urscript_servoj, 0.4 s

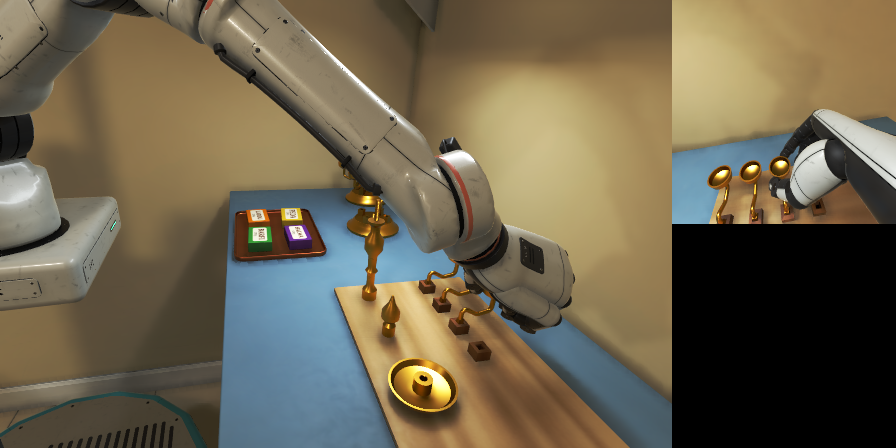R joints 35 51 74 57 44 -56, 794 -281 84, 27 57 -77, 88 -47 -3, 20, tips 21 38 177, 22 95 178, 9 62 105, -14 57 94, -31 55 84. Torso joints 505. Base. Camera 393 -678 392, 29 87 -39, 95 -30 5
servoj([0.6158, 0.8954, 1.2959, 1.0027, 0.7740, -0.9802])
rq_move(218)
set_thumb([0.021, 0.038, 0.177])
set_index([0.022, 0.095, 0.178])
set_middle([0.009, 0.062, 0.105])
set_ring([-0.014, 0.057, 0.094])
set_little([-0.031, 0.055, 0.084])
set_torso([0.505])
set_base([0.000, 0.000, 0.0000])

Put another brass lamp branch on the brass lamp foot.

rq_move(227)
set_thumb([0.021, 0.041, 0.176])
set_index([0.021, 0.093, 0.177])
set_little([-0.030, 0.055, 0.084])
